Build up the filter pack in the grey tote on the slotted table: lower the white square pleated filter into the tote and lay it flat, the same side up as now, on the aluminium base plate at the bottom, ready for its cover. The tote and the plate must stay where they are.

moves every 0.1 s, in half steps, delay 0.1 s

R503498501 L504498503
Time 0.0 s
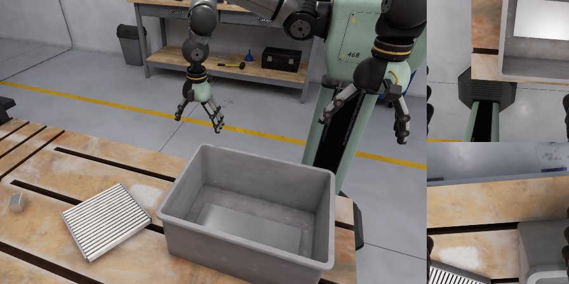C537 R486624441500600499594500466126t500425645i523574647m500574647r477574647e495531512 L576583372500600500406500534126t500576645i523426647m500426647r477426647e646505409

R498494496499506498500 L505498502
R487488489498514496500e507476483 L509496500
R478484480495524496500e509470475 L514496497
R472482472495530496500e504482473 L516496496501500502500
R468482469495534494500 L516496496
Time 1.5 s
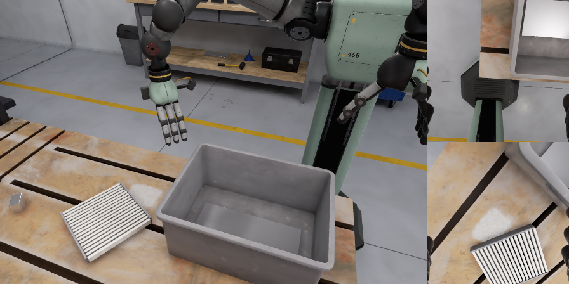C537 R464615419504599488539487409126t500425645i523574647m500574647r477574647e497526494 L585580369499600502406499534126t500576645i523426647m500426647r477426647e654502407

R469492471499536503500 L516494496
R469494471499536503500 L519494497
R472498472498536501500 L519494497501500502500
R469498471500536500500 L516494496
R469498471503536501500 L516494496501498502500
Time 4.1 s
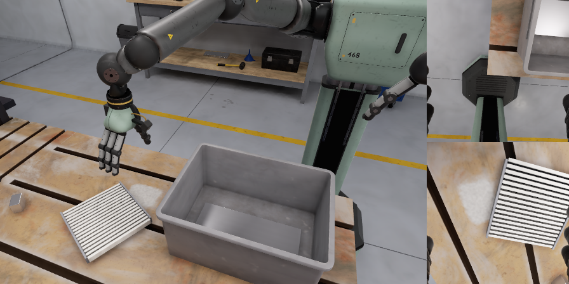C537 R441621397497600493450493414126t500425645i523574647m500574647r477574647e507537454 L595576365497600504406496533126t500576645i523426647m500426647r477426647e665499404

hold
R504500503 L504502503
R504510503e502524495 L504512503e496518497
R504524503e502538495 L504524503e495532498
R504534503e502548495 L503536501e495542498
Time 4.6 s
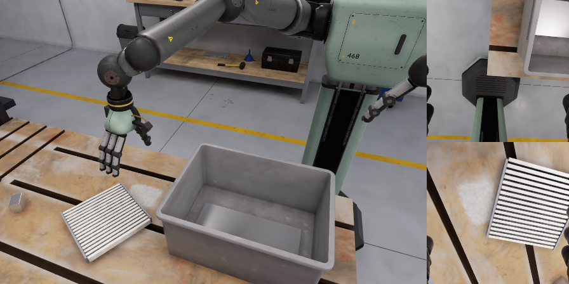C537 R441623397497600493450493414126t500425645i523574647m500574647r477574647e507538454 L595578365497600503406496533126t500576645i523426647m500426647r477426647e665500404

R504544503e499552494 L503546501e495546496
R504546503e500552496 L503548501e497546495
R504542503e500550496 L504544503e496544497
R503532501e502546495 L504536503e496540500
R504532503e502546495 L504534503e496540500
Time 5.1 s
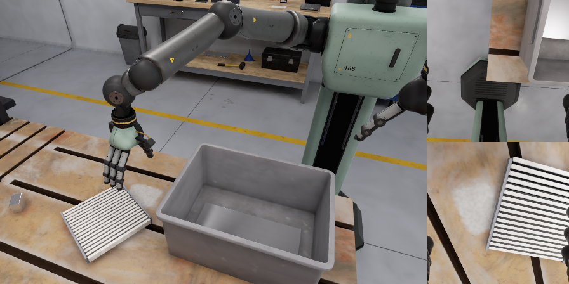C537 R441636397497600494450493414126t500425645i523574647m500574647r477574647e507549454 L595591365497600504406496533126t500576645i523426647m500426647r477426647e665511403

R505532502e502548495 L504536503e496542500
R504536503e502550495 L504538503e495544498
R503534501e502548495 L503536501e494542501
R504536503e502548495 L503538501e494542501
R504536503e502548495 L504538503e496544500
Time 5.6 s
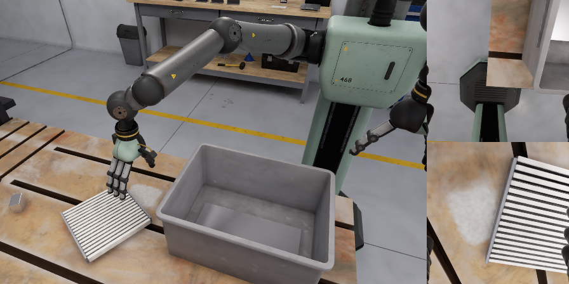C537 R441646397497600493450493414126t500425645i523574647m500574647r477574647e507560454 L595601365497600504406496533126t500576645i523426647m500426647r477426647e665522403

R504536503e502548495 L504538503e495544498
R503534501e502548495 L503536501e494542501
R503536501e502548495 L503536501e494542501
R504538503e502550495 L504540503e496544500
R504536503e500550496 L504540503e496544500
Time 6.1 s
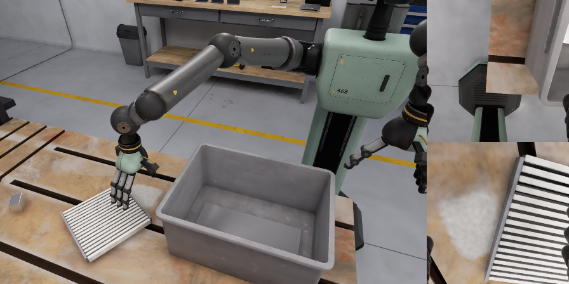C537 R441655397497600493450493414126t500425645i523574647m500574647r477574647e507570454 L595610365497600504406496533126t500576645i523426647m500426647r477426647e665532403

R504532503e502546495 L503534501e494542501
R504524503e502542495 L503526501e491538505
R504514503e502530495 L502514504e492526506
Re502516495 Le493510504
hold
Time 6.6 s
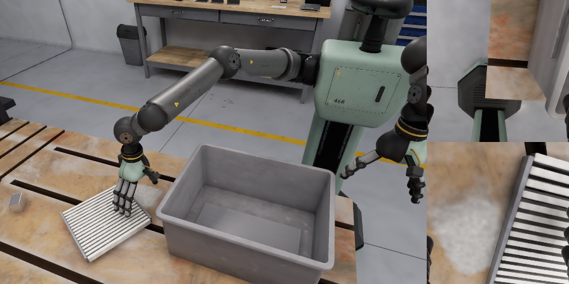C537 R441664397497600493450493414126t500425645i523574647m500574647r477574647e507579454 L595619365497600504406496533126t500576645i523426647m500426647r477426647e665542404

L504500500
hold
R503498501
R503504501
R504518503
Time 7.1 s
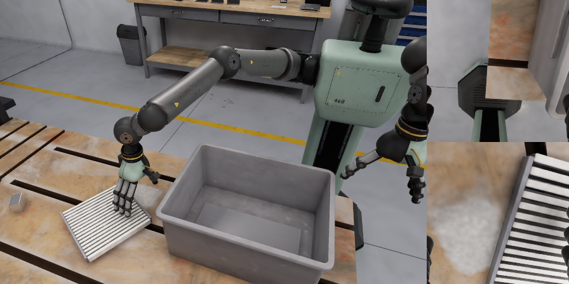C537 R441664397497600494450493414126t500425645i523574647m500574647r477574647e507580454 L595619365497600504406496533126t500576645i523426647m500426647r477426647e665542404

R504528503
R503528501
R503520501
R505518504
R504514503
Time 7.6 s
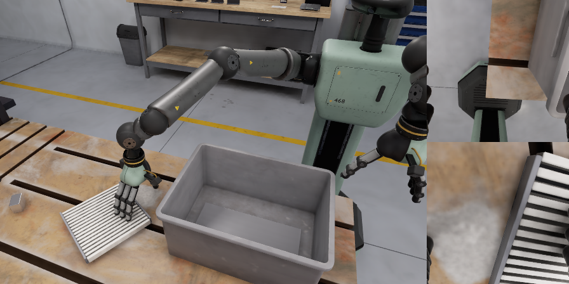C537 R441668397495600492450491414126t500425645i523575646m500575646r477575646e506581455 L596619365497600503406496533126t500576645i523426647m500426647r477426647e664542404

R504510503504500498500
R504510512
R506510529i500498501m500498501r500498501
R508510550
R510510571i500495502
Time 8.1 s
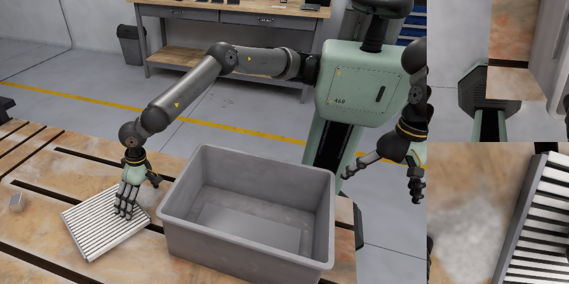C537 R441669399494599491451489414126t500425645i523578645m500578645r477578645e505578458 L596619365497600504406496533126t500576645i523426647m500426647r477426647e664542404

R512510588i500494503m500494503r500494503
R512510602i500493503m500493503r500493503
R513510608i500492503m500492503r500492503
R513510613i500491503m500491503r500491503
R514512614i500491503m500491503r500491503
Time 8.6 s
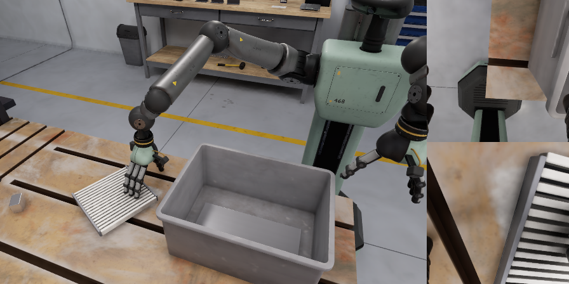C537 R442669422494599490451488414126t500424645i523577646m500577646r477577646e500568478 L596619365497600504406496533126t500576645i523426647m500426647r477426647e664542404

R514512610i500492503m500492503r500492503
R515510612i500492503m500492503
R514510614r500492503
R514512614i500490504m500492503r500492503
R514512614m500491503
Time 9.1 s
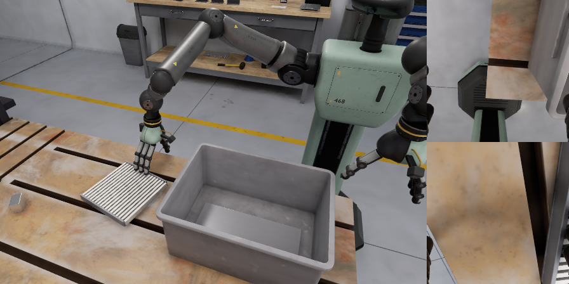C537 R444669449493599489451487414126t500424645i523575646m500575646r477576646e498565504 L596619365497600504406496533126t500576645i523426647m500426647r477426647e664542404

R514512610i500493503r500490504
R514508596508502494500m500494502r500497501
R510498576i500502499m500504499r500504499
R511500555i500506498m500506498r500506498
R509504538m500506498
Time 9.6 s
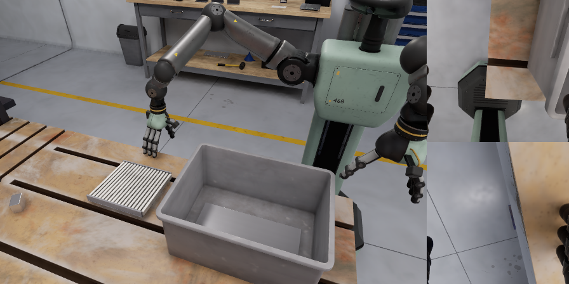C537 R445671473496600492450491414126t500424645i523569649m500569648r477570648e501563522 L595619365497600504406496533126t500576645i523426647m500426647r477426647e664542404

R505504518 L501500502
hold
hold
hold
R493480483505494504500
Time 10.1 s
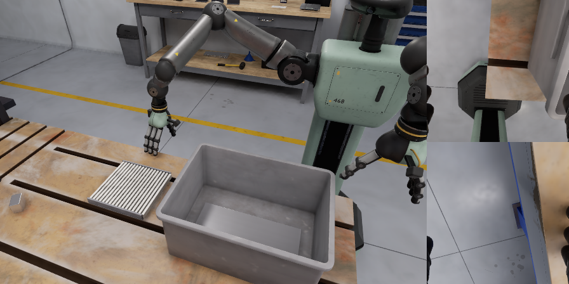C537 R446672476496600493450492414126t500424645i523573647m500573647r477573647e502563524 L595619365497600504406496533126t500576645i523426647m500426647r477426647e664542404

R482464462506488508500
R473458440508482512500e495480430
R467458427512478514500
R464464417514476518500
R461470412512474519500
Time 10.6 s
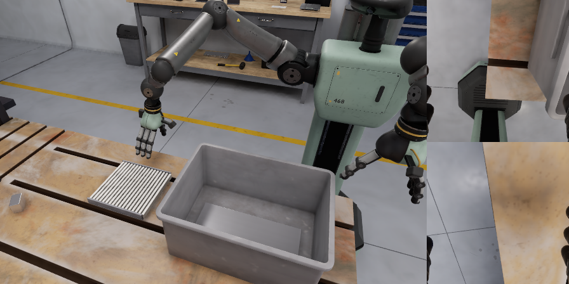C537 R439663462487599500464495407126t500424645i523573647m500574647r477573647e502559510 L595619365497600504406496533126t500576645i523426647m500426647r477426647e664542404

R461478412510474520500
R459482413509474522500
R459486408509472522500e512508401
R460490410507474521500e508520412
R459494408505472522500e497538429
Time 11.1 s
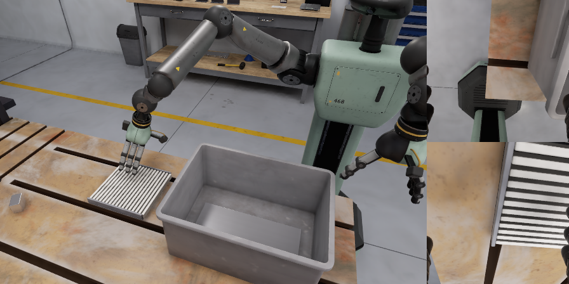C537 R428659437468595504489501401126t500424645i523573647m500574647r477573647e504558484 L595619365497600504406496533126t500576645i523426647m500426647r477426647e664542404

R458498411506474524500e495546437
R457500412504474525500e497548438
R459502413503474523500e501550441
R464506422500476522500e502548443
R469508432499480521500
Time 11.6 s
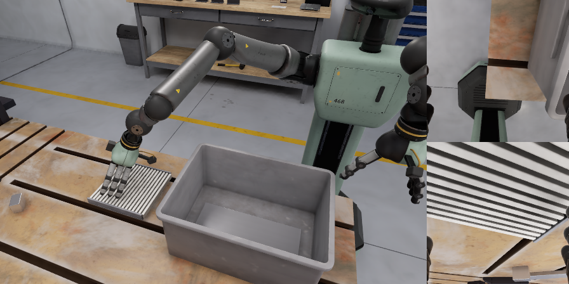C537 R417660412449586498512505401126t500424645i523573647m500574647r477573647e504569467 L595619365497600504406496533126t500576645i523426647m500426647r477426647e664542404

R477508451498486514500
R483504464499488512500
R492502484
R500498496
R503496501
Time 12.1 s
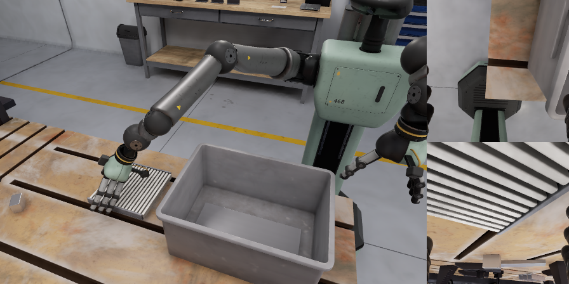C537 R412662401442581492522507403126t500424645i523573647m500574647r477573647e505577458 L595619365497600504406496533126t500576645i523426647m500426647r477426647e664542404

hold
hold
R502508504498500501500
R502516504
R504520503
R504516503
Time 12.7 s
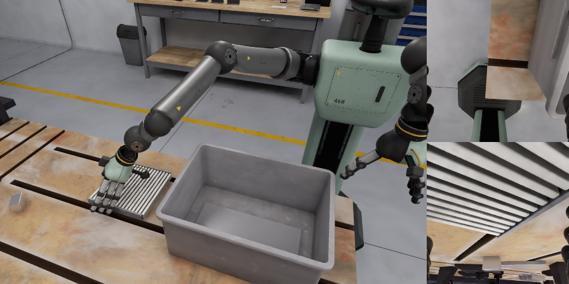C537 R412664401441580492522506403126t500424645i523573647m500574647r477573647e505578459 L595619365497600504406496533126t500576645i523426647m500426647r477426647e664542404

R506508508
R507502514
R507498519
R509498522
R512496523
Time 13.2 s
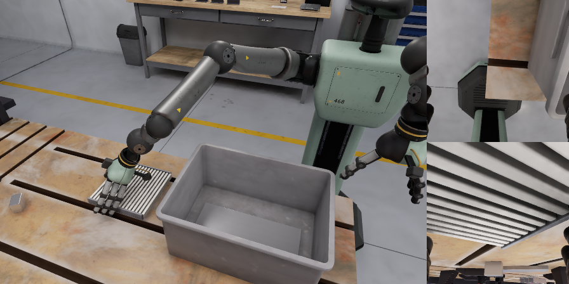C537 R413667404441580491522506403126t500424645i523574647m500574647r477573647e504578460 L595619365497600504406496533126t500576645i523426647m500426647r477426647e664542404

R512498523
R512498523
R510498520i500500499
R507498514
hold
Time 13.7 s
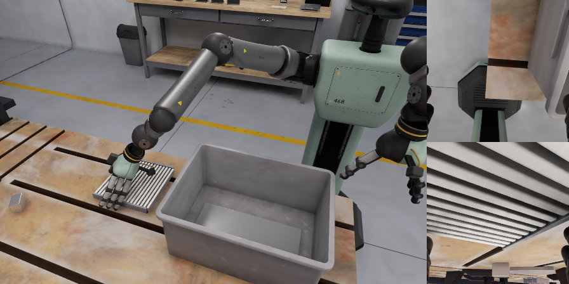C537 R415667409441580491522505403126t500424645i523574647m500574647r477573647e502573466 L595619365497600504406496533126t500576645i523426647m500426647r477426647e664542404

hold
hold
R503496501
hold
R500496500i500500501
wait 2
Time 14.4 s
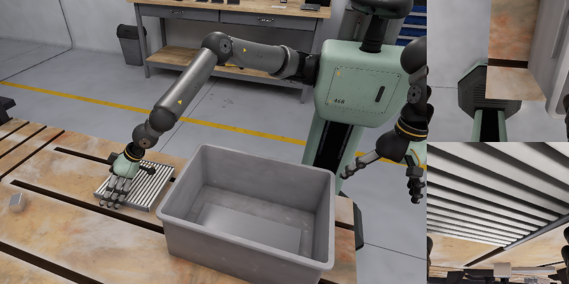C537 R415667410441580491522506403126t500424645i523575646m500574647r477573647e502573467 L595619365497600504406496533126t500576645i523426647m500426647r477426647e664542404

R503496501
hold
R504496503
R507496514
R513496529
R520496548
R526498559
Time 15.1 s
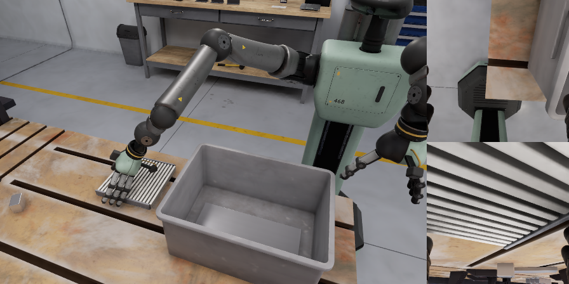C537 R416667414441580491522506403126t500424645i523574647m500574647r477573647e502572469 L595619365497600504406496533126t500576645i523426647m500426647r477426647e664542404

R528498562i500499500
R530498561499500498500e496478554
R529498564
R527498560
R526498554
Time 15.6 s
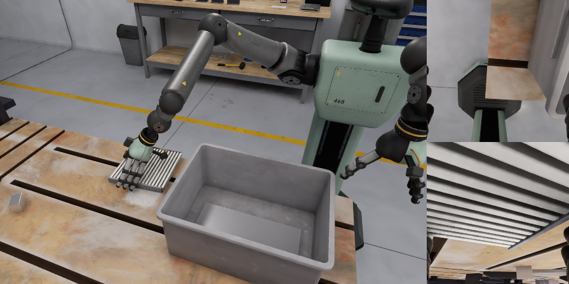C537 R422667429441581491522505403126t500424645i523574647m500574647r477573647e500565486 L595619365497600504406496533126t500576645i523426647m500426647r477426647e664542404

R521498545
R515498533
R511496521
R506482511500500496500
R503472505498500492500
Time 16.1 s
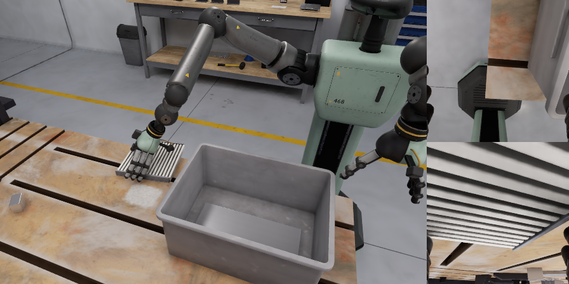C537 R426666440442581491522505403126t500424645i523574647m500574647r477573647e499562497 L595619365497600504406496533126t500576645i523426647m500426647r477426647e664542404

R501476502497500495500
hold
R502496499
hold
R503496501500500500500
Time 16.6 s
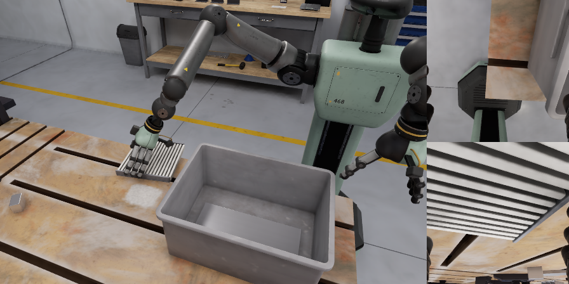C537 R426663440445583490522503403126t500424645i523574647m500574647r477573647e500561500 L595619365497600504406496533126t500576645i523426647m500426647r477426647e664542404

hold
R509490513498500496500t500504500i500497500m500497500r500497500
R522482534495502491500t500507500i500493500m500493500r500494500e508486537
R534478557490502485500t500510500i500490500m500490500r500491500e517476563
R541480575484502479500t500511500i500490500m500490500r500490500e525480586
R544488585480502474500t500510500i500490500m500490500r500490500e528490602
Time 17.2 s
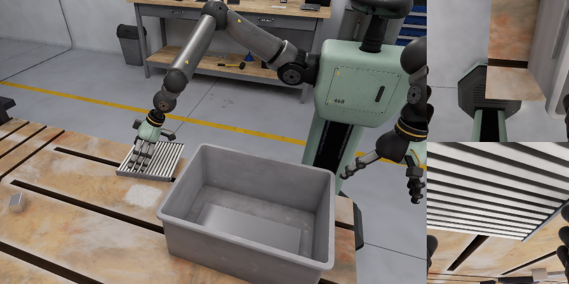C537 R430660446450586487521498402118t500431645i523567647m500567647r477567647e502557508 L595619365497600504406496533126t500576645i523426647m500426647r477426647e664542404

R541498580477502474500t500508500i500489500m500489500r500490500
R535506572473500474500t500506499i500489499m500489499r500490499
R530512563470500477500t500506499i500489499m500489499r500490499
R526514554469500480500t500506500i500489500m500489500r500490500
R521514545468500481500t500507500i500489500m500489500r500490500
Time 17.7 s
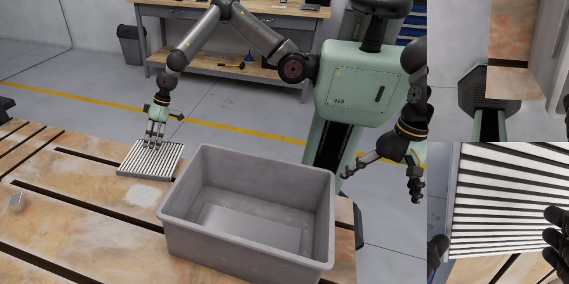C537 R439661466471590467517472406090t500442645i523551646m500550646r477552647e510558535 L595619365497600504406496533126t500576645i523426647m500426647r477426647e664542404

R518516538466500482500t500509500i500489500m500489500r500489500
R515518533465502484500t500510500i500490500m500490500r500488500
R511518526467502488500t500510500i500495500m500495500r500495500
R511518517465502489500t500510500i500496500m500496500r500495500
R509518513463502490500t500509500r500497500
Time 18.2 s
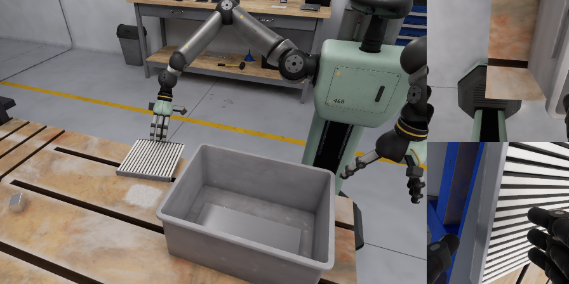C537 R443665475483581443510444418067t500452645i523537646m500537646r477538647e514566551 L595619365497600504406496533126t500576645i523426647m500426647r477426647e664542404

R508516507464504492500t500501500i500499500m500499500r500499500
R506516503465504493500t500506499i500495500m500495500r500495499
R506516499464504496500t500501500i500499500m500499500r500499500
R504514495462506497500t500505500
R504512491462506497500t500506499i500498500m500498500r500498500
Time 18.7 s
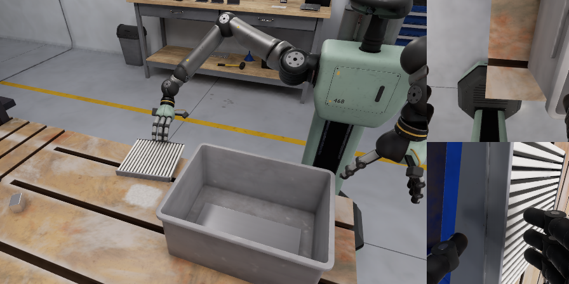C537 R445670477488560421503420440055t500460645i523533646m500533646r477534646e515582560 L595619365497600504406496533126t500576645i523426647m500426647r477426647e664542404

R504510487463506499500t500501500i500501500m500501500r500501500
R502510483463506499500t500501500
R501508479464506501500r500501500
R501506479468506503500
R502504483474506502500
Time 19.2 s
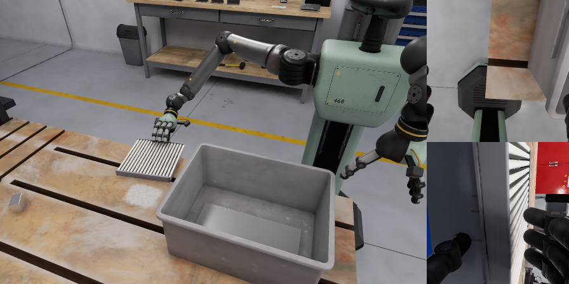C537 R445673473484526405498404474052t500464645i523534646m500533646r477534646e514602564 L595619365497600504406496533126t500576645i523426647m500426647r477426647e664542404

R504500487480504501500
R503500489487504500500
hold
hold
hold
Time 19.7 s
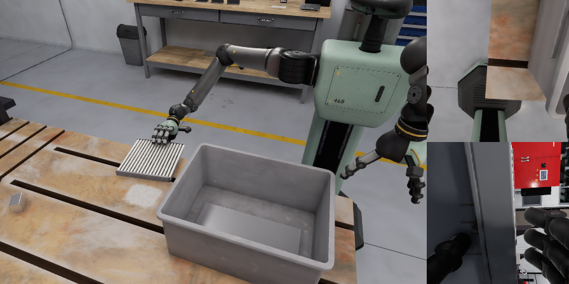C537 R445674469480511403497401490052t500464645i523534646m500534646r477534646e515614563 L595619365497600504406496533126t500576645i523426647m500426647r477426647e664542404

R501494502t500503500i500497500m500497500r500497500
Rt500505500i500495500m500495500r500495500
R503494501499498503500
R503494501t500505500i500495500m500495500r500495500
Rt500505500i500495500m500495500r500495500
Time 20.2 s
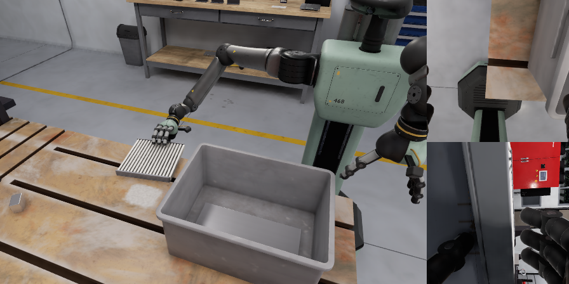C537 R445673469481510402498401490045t500467645i523530646m500530646r477530647e515614563 L595619365497600504406496533126t500576645i523426647m500426647r477426647e664542404

R501494502t500505500i500495500m500495500r500495500
Rt500505500i500495500m500495500r500495500
Rt500505500i500495500m500495500r500495500
Rt500505500i500495500m500495500r500495500
Rt500505500i500495500m500495500r500495500
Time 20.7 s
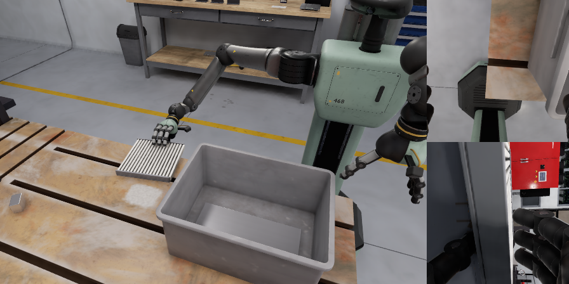C537 R445673470481510402498401490031t500474645i523523646m500522646r477523646e515614563 L595619365497600504406496533126t500576645i523426647m500426647r477426647e664542404

Rt500505500i500495500m500495500r500495500
Rt500505500i500495500m500495500r500495500
Rt500505500i500495500m500495500r500495500
R502496499t500501500i500499500m500499500r500499500
R502484499498498501500t500511496i500495498m500495498r500495498
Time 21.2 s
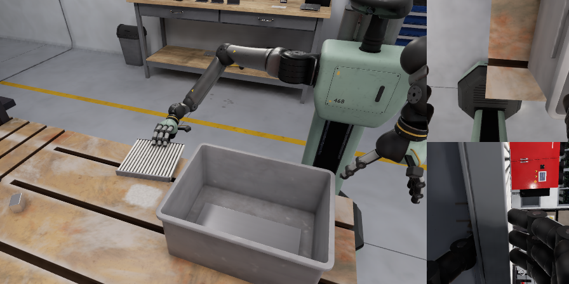C537 R445673470481510402499401490020t500479645i523517647m500517647r477517647e515614564 L595619365497600504406496533126t500576645i523426647m500426647r477426647e664542404

R501470497496496500500t500521491i500490496m500490496r500490496
R495450491494496501500t500529485i500486494m500485494r500486494
R491430482489494501500t500527486i500486494r500486494
R487414471485490501500i500484494m500484494r500484494
R483408459483488502500
